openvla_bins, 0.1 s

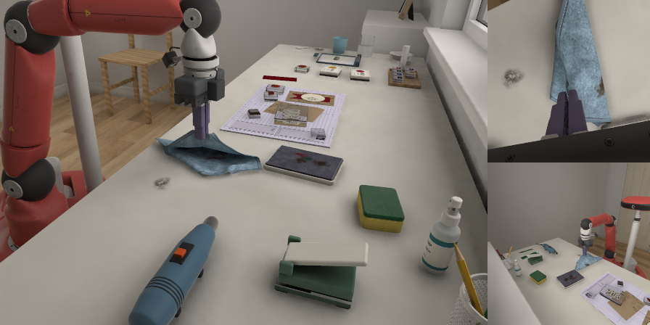R -86 -62 784, -3 88 47, 44 -41 80, 2. Camera 1134, 3 -88 -47

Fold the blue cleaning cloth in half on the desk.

123 134 117 128 128 128 0
